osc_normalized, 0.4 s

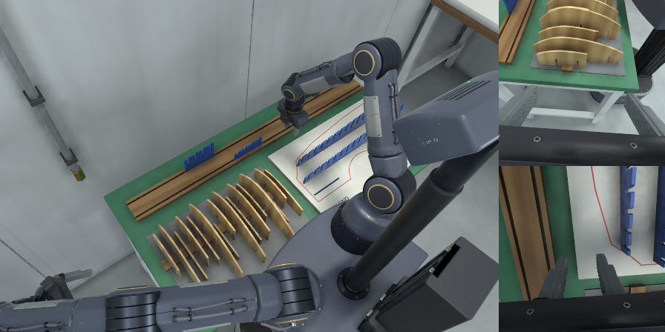R 471 -302 124, -2 -12 -99, -99 11 1, 36. L 395 510 211, -9 -76 -64, -99 11 0, 110. Base. Camera -22 465 1191, 37 -42 -83, -69 -72 5

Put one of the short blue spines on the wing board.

[0.338, 0.415, -0.034, 0.102, -0.017, 0.012, 0.35, 0.000, 0.000, 0.000, 0.000, 0.000, 0.000, -1.00, 0.000, 0.000, 0.000]
